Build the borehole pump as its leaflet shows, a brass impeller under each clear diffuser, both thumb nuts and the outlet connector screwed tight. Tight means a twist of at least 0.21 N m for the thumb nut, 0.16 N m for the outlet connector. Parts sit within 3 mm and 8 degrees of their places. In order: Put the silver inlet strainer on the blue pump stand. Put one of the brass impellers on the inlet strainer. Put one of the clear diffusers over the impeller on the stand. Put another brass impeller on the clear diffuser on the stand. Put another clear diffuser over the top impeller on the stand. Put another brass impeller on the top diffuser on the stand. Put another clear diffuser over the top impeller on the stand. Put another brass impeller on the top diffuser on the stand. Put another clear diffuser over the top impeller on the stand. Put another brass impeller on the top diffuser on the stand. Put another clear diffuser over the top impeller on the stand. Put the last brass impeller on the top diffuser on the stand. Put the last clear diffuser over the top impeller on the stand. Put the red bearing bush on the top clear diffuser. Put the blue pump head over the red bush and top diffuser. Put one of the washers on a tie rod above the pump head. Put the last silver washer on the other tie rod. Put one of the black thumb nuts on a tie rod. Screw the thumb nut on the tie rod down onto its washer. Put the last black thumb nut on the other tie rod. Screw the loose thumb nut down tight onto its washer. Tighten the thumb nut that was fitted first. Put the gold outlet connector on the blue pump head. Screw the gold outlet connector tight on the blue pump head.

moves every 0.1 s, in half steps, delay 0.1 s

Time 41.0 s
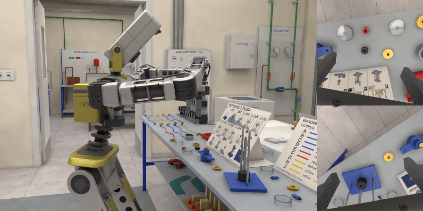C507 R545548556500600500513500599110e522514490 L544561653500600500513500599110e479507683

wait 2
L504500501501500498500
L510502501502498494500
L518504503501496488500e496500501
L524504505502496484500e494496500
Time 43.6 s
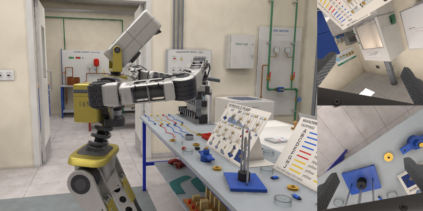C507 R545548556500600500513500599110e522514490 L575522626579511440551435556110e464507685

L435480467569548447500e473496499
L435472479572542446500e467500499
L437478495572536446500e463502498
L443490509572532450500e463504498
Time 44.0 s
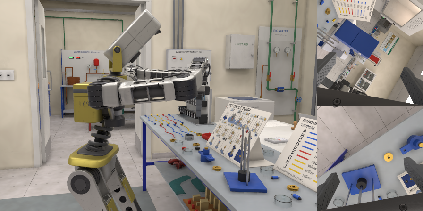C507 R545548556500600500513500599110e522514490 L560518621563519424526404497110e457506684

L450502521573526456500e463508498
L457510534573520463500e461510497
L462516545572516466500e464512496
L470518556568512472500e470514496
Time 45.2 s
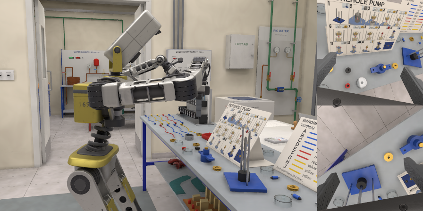C507 R545548556500600500513500599110e522514490 L541524657570568476482483403110e438516681

L489500547523492498500e490510497
L490498537519494499500e492508498
L490498526515496500500e494506498
L493498517509498498500e496508499
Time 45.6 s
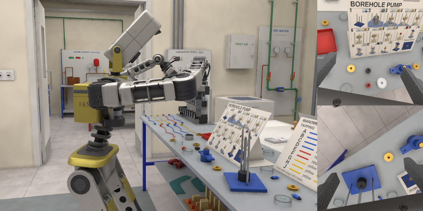C507 R545548556500600500513500599110e522514490 L539523666571569489487498401110e436518681

L498500508504498499500
hold
hold
hold
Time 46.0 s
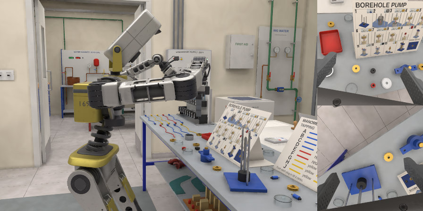C507 R545548556500600500513500599110e522514490 L539523667571569491488500401110e436518681

hold
Le508506502
Le517524507
Re500502500 Le523536508
Le529540508
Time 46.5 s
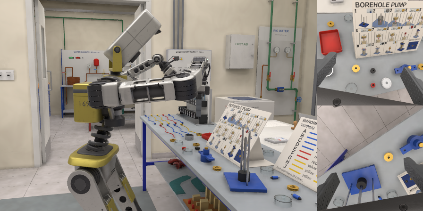C507 R545549556500600500513500599110e522514490 L539523667571569491488500401110e439523682

Le525538507
Le526532505
Le524532505
Le526528503
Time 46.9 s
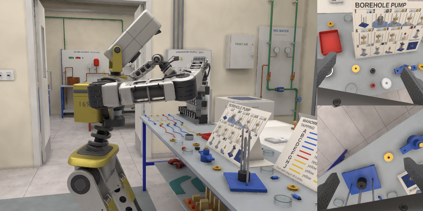C507 R545548556500600500513500599110e522514490 L539523667572569491488500401110e444530683

Le524530503
Le527526501
Le525526501
hold
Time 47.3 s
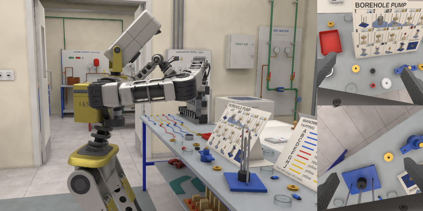C507 R545548556500600500513500599110e522514490 L539523667572569491487500401110e450536683

hold
R500500500500492500500
R500500500500454500500e494466492
R500500500500414500500e493458494
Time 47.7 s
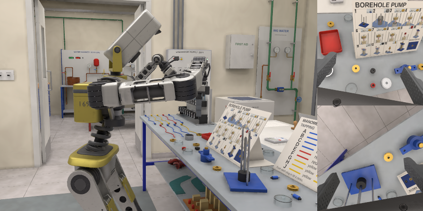C507 R545549556500600500506500600110e522511490 L539523667571569491487500401110e450537683

R500498500500396500500
R500500500500392500500e497486497
R500500500500392500500e497484497
R500500500500392500500
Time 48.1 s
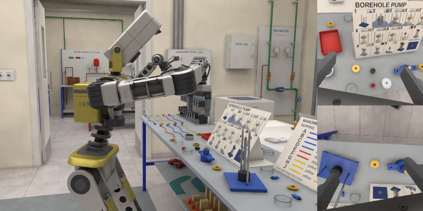C507 R545548556500600500434500575110e521507489 L539523667571569491487500401110e450537683

R500500500500390500500
R500500500500390500500e501506502
R500500500500392500500
R500500500500392500500e498488499
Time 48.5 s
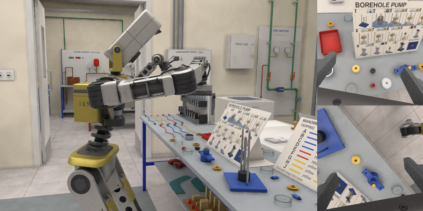C507 R545548556500600500400500503110e521509489 L539523667571569491487500401110e450537683

R500500500500392500500 Le504504499
R501500498500392500500
R500502500500390500500e501506502
R500500500500390500500
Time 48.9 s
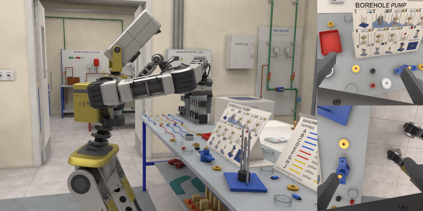C507 R545549556500600500430500429110e521509489 L539523667572569491488500401110e451537683

R500498500500392500500
R500500500500396500500e497488497
R500500500501414498500
R501500498501438498500e497490495 L499502502500500500472
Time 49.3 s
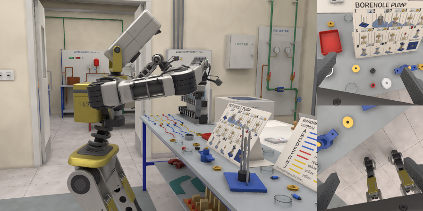C507 R545549556500600500501500400110e521508489 L539523667571569491487500401110e451537683

R501504488501468498500 L502512507
R501506473502492494500 L504528514
R500514450503504488500 L507554527500498500500
R502518428502508484500 L509576540500496500500
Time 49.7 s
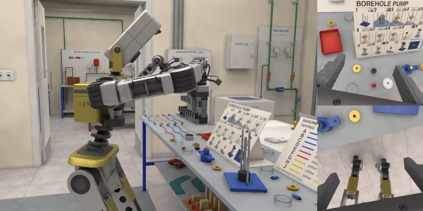C507 R545549552504600501521500402110e520508482 L540528669571569491488500401082e447540682

R502522411504510480500 L512590547500494500500e462530481
R503524403504510478500 L512596551500494500500e468530481
R501526401502510478500 L512596551500494500500e469522483
R501524401502510478500 L512598551500494500500e475518485
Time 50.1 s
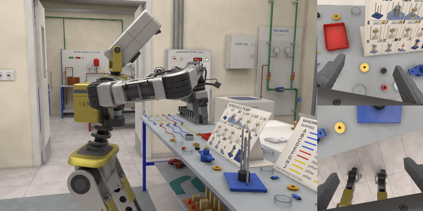C507 R545555532519598503514500401110e510512460 L542548679572570494492500400082e439545678

R503524401502510478500 L512598551500494500500e487518488
R504524399502510478500 L512598551500494500500e492516491
R504524399500510477500 L512598553502494501500e497512495
R501524401500510479500 L512596553502494501500e505512497
